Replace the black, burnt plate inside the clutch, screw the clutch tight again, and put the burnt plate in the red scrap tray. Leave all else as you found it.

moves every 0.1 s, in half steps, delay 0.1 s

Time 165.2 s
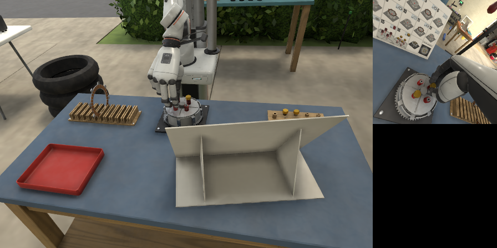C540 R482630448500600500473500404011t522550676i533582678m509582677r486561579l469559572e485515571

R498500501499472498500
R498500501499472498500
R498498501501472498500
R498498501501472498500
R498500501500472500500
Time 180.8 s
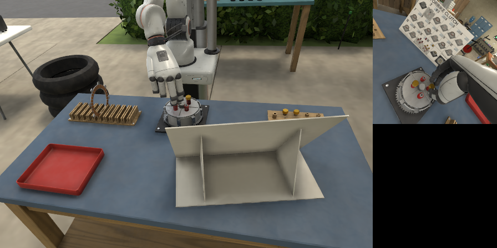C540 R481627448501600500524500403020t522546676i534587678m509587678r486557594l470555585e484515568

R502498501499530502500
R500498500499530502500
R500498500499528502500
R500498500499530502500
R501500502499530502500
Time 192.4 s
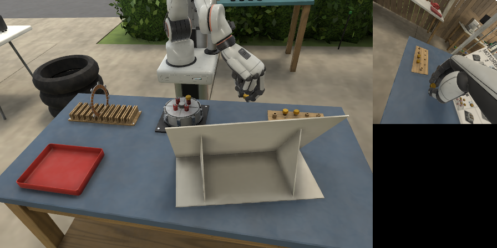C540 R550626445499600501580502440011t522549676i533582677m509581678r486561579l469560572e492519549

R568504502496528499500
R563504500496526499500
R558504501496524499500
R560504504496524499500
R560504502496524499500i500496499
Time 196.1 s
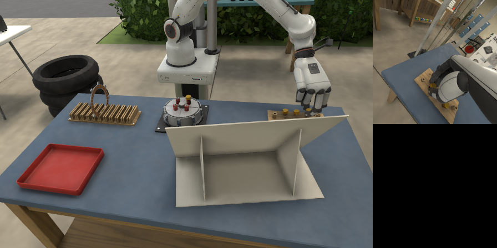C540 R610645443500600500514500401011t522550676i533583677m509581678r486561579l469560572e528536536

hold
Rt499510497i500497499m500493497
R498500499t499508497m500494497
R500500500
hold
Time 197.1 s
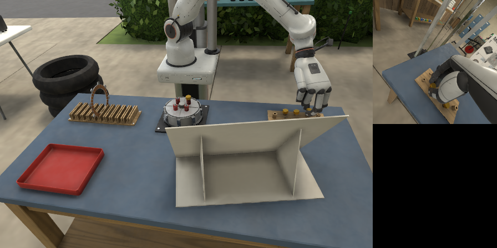C540 R610646444500600500514500401012t522549676i534583677m509581677r486561579l469560572e529536536

R493500502t499509498i499498500
R494500500t499510497
R497498497t499509498
R499498496
R501498496
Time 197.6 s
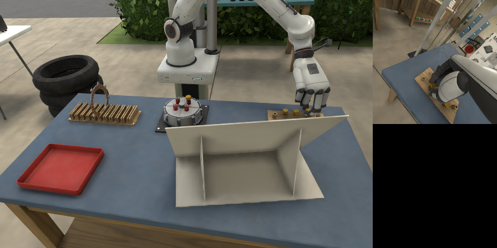C540 R609646444500600500514500401012t522549676i533583678m509582677r486561579l469560572e528536536

R503498497t499511497i500497499
R502498499t500513496m499493497
R499498502t500514495i499496498
R498498501i499497499
R498498501
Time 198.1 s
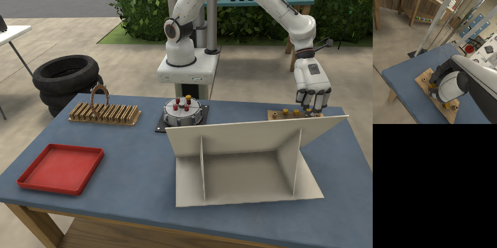C540 R610646444500600500514500401011t521549676i534582678m509581677r486561579l469560572e529536535

Rt500511497
Rt500509498i500497499m500494498
Rt500508498
hold
R498502501i499498499
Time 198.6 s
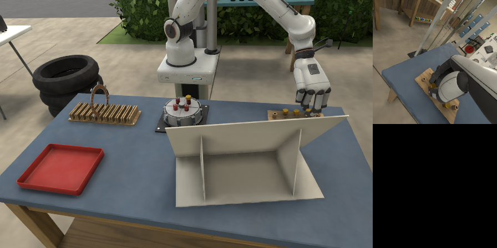C540 R610646444500600500514500401012t521549676i534583678m509581678r486561579l469560572e529536536

R498504501
R498506501
R499504502
R500506500
R500504500
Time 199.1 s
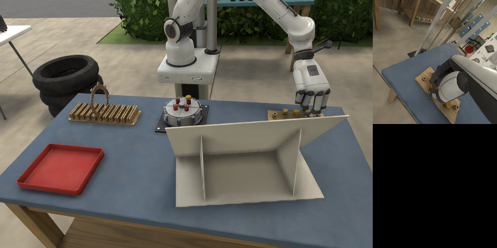C540 R610648444500600500514500401012t521549676i533583678m509581678r486561579l469560572e529536535

R498502501t501511497i500498500
Rt501512497m500494497
Rt501513496i500497499m500493497
Rt501514496i499496499
R498498501
Ri499497499
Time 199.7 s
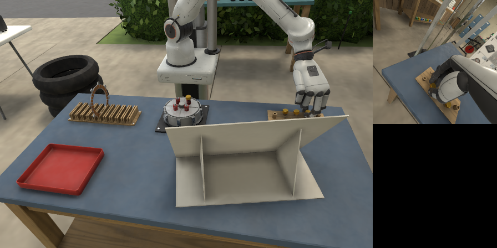C540 R610648444500600500515500401011t521549676i534582678m509581678r486561579l469560572e529537535

hold
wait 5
Rt500513496
Rt500506498i500498499m500496498
Rt500499500i500501500m500501500
hold
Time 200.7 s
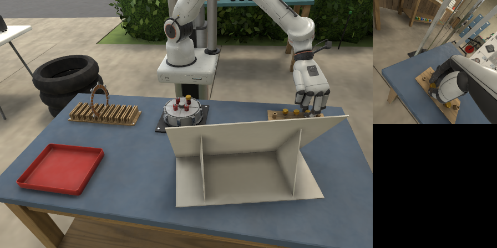C540 R610648444500600500514500401012t522549676i534583678m509581678r486561579l469560572e529536535

Rt500499500i500502500m500502500
Rt500498500i500502500m500502500
Ri500503500m500502500
Ri500502500
Rm500504500r500500504l501498505
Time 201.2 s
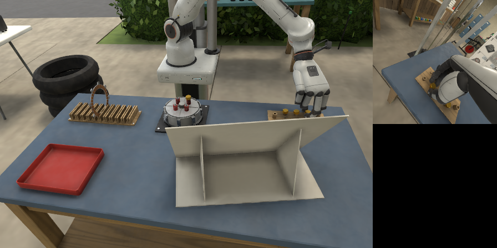C540 R610648444500600500514500401018t521546676i534586678m509584678r486561579l469560572e529536535

R499490502m500503500r500498505l500498504
R500480500r500497509l501497508
R500472500r500499506l500500505
R498472501r500500505l500501504
R497478503r500500503l500500502
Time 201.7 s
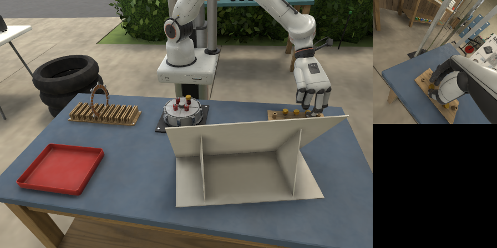C540 R610645443500600500514500401020t521546676i534587678m509587678r486558588l469557580e528536536

R498488501i500501500r500500503l501500502
Rr500500503l501499502
Rr500499502
Rr500499502
R497486503500502500500l501499501
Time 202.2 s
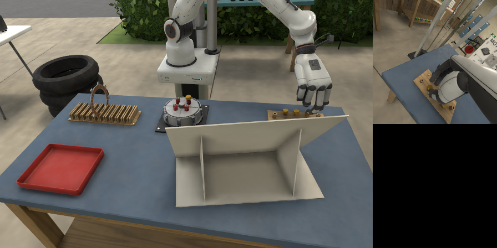C540 R610642443500600500514500401021t521546676i534588678m509587678r486558593l469557583e528535536

R493470502500506500500
R474462504498526499500
R446468506498552499500
R427474507500570500500
R419480506501578502500
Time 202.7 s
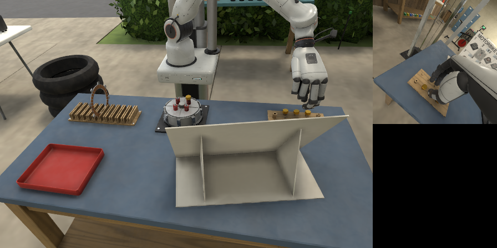C540 R604636444501600499494499400021t522546676i534588678m509587678r486557594l470556584e526533539

R418486508501578502500
R418486508501578504500
R416486508501580504500
R418486508501580502500
R416486508501578502500
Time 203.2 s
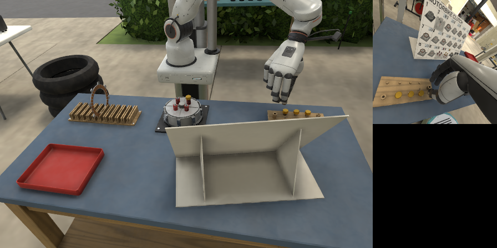C540 R582631447502600499429501430021t522546676i534588678m509587678r486557594l470556584e526533538

R416486508503578505500
R416488508503578503500
R414486507503582503500
R416486508503580503500
R416486508503580503500
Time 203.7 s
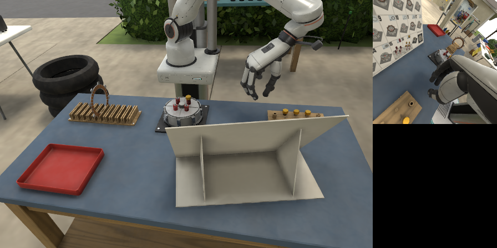C540 R560627449501600498400501496021t522546676i534588678m509587678r486557594l470556584e524537530

R414486507502580501500
R414486507502580501500
R414484507502580501500
R416486508504578501500
R414486509504580501500
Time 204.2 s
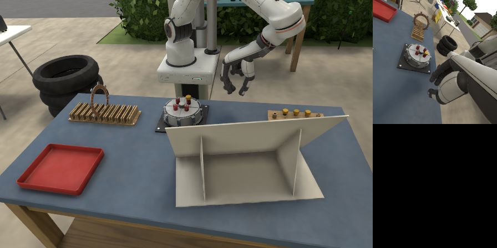C540 R539624451501600498424502565021t522546676i534588678m509587678r486557594l470556584e515537522

R414486509502580501500
R415488510502578501500
R414488509502578501500
R415492510502578501500
R415492510500578500500
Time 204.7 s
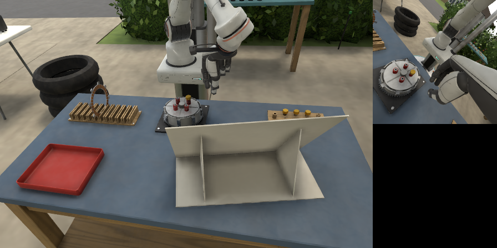C540 R516620453500600499488501599021t522546676i534588678m509587678r486557594l470556584e499534519

R418496508501576498500
R424500508501568498500
R441512507500552500500
R469522505498524499500
R489522503498506499500
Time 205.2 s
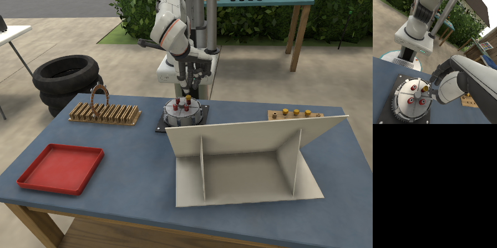C540 R496621455500600500551500586021t522546676i534588678m509587678r486557594l470556584e484530523

R497510503
hold
hold
hold
hold
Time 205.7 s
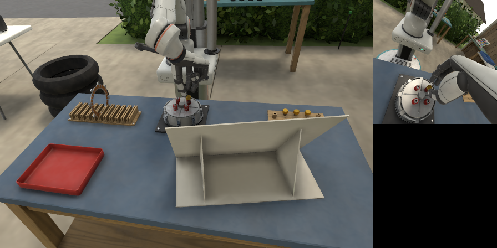C540 R494624455500600500554500584021t522546676i534588678m509587678r486557594l470556584e484530523

R499506502
R499516502
R499520504
R497520503
R497520503
R499518502
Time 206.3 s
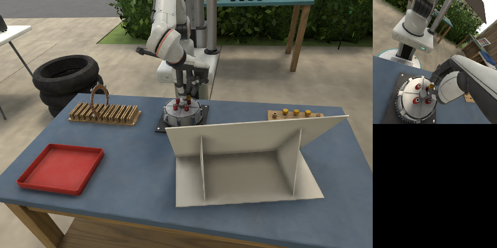C540 R494628455500600500554500584021t522546676i534588678m509587678r486557594l470556584e484531522

R499508502
hold
hold
Rt500501500i500498500m500497500
Rt500504500i500496500m500495500
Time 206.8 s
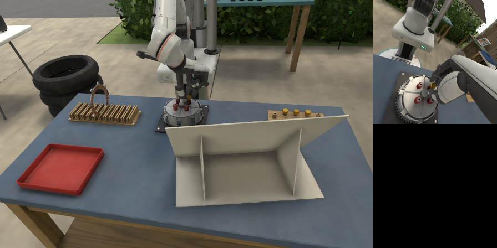C540 R494631455500600500554500584021t522546676i534588678m509587678r486557594l470556584e484531522

Rm500495500
Rt500503500i500496500m500495500
Rt500499500i499500500m500499499
Rt501509497i499496498m499495497r500500498l500500499
Rt502519494i498492497m499491495r500500496l500500496
Rt502526491i498488496m499487494r500500496l501500496
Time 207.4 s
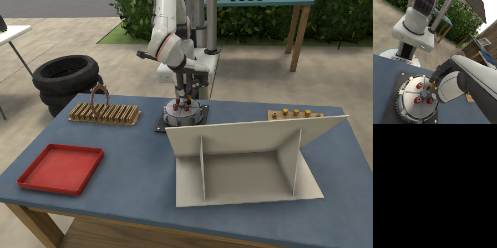C540 R494631455500600500554500584014t522549676i533584678m509583678r486557594l470556584e484531522

Rt501518494i499492497m500491496r500500496l501501496
Rt501515495i499493498r500500496l501501496
Rr500500496
Rr500501496l500501497
Rr500501496l500501497
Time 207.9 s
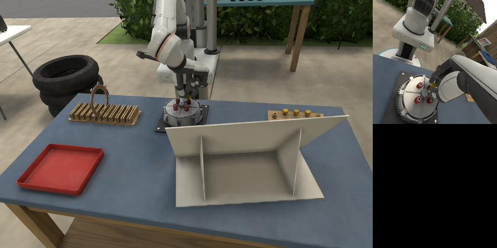C540 R494631455500600500554500584011t522551676i534583677m509582677r486557586l470557577e484531521

hold
Rr499501497l500501497
R499498504
R501498504m499492497r499502498l500501498
hold
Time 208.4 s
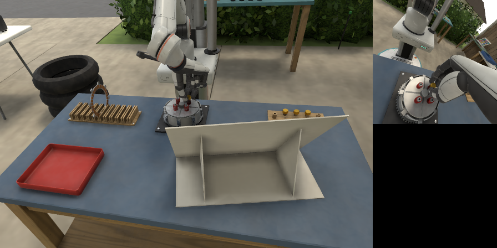C540 R494631455500600500554500584011t522551676i534583677m509582677r486558581l469559573e484531522

Rt501519493i498492497m500491496r500502499
Rt501522492i498491496m500490495r500502499
Rt502524491i498489496m500489495
R499498504500476500500
R501498504500432500500i498490497
R501498504500400500500t501524491m499489495
R501498504501390502500
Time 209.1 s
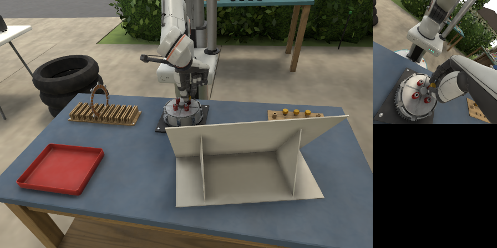C540 R495631455501600499523501597010t526551676i533583677m509580677r486561580l469559572e486532520

R499498504501390502500t495524491i498488496m500493497
R497498503501392502500
R496496505501392504500t491522491i498487495m500495497
R496498505499390504500
R496498505499392502500
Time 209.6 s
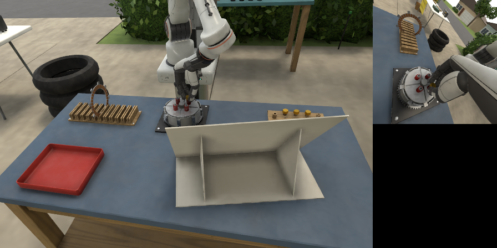C540 R495631456501600499428501569009t524551676i534582677m508580677r486561580l469559572e496528527

R496496505499392502500t497524491i498491497m500491496
R496496505499394502500
R496498505499394502500
R496498505498392499500
R494498505498396499500
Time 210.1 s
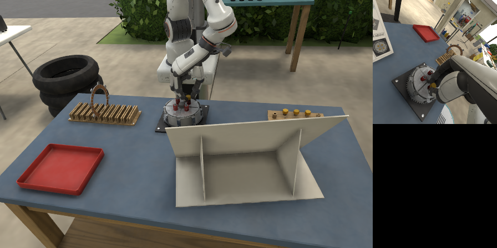C540 R496631456500600501404500473009t522551675i534581677m508581677r486561580l469559572e493518551

R494498505498404499500
R494498505498414499500
R494498505499422498500
R494498505499438498500
R495498503497458497500
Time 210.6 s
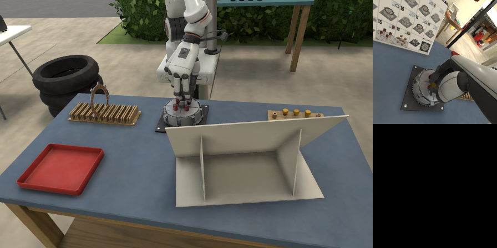C540 R495630456499600501456500410009t522551675i534582677m508581677r486561580l469559572e484515574

R496498501497470495500
R496498501499474496500
R496500501501474498500
R496500501501476498500
R496498501499476498500t497523492
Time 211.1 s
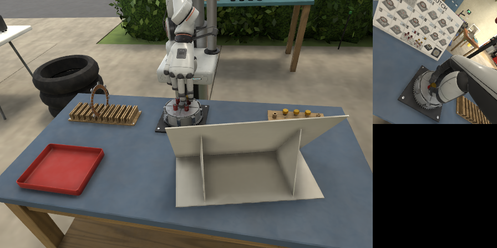C540 R495630456499600500485500401009t522552675i534582677m508582677r486561580l469559572e484516579

R496498501499474496500
R496500501501474496500
R496500499501476498500
R496500499501476498500
R496500499501476496500
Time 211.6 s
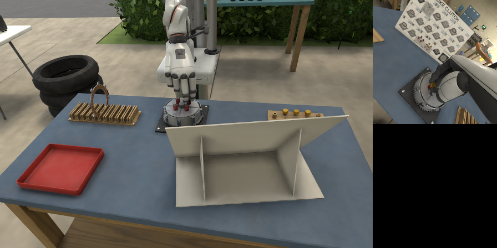C540 R495630456498600500510500401009t521552676i534582677m508582677r486561580l469559572e485516579

R496500499499476496500
R496500499499476496500
R496498499501474496500
R498498499501474498500
R498500499501470498500i498489496
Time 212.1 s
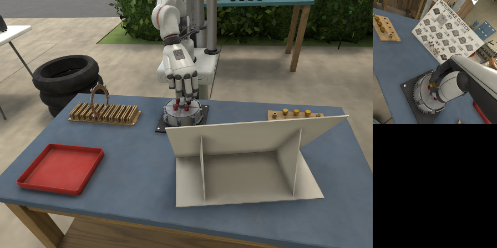C540 R494630456499600500535500406009t521552676i534582677m508582677r486561580l469559572e485515576

R499498498501458496500
R497498497501450496500
R497498497501448496500
R499498498501438496500
R499498498503422497500
